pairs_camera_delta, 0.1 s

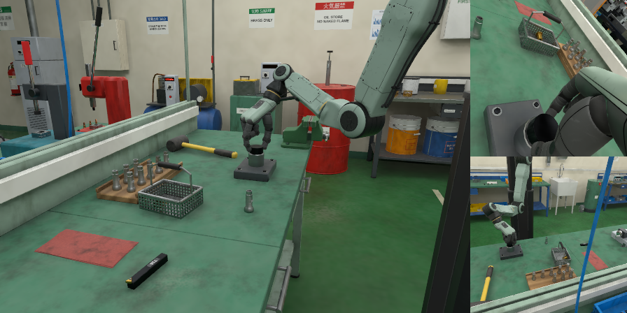R 74 -37 1166, 0 95 30, -89 14 -44, 25, tips 20 26 149, 20 86 150, 8 53 76, -13 51 67. Camera 1235, 0 -95 -30

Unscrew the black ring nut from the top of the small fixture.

position x=+0 y=-1 z=+0 rotation rx=-0.1 ry=+0.2 rz=-0.1 grip=-13 thumb thumb_x=+1 thumb_y=+0 thumb_z=+0 index index_x=+1 index_y=+0 index_z=+0 middle middle_x=+0 middle_y=-1 middle_z=+0 ring ring_x=+0 ring_y=+0 ring_z=+0
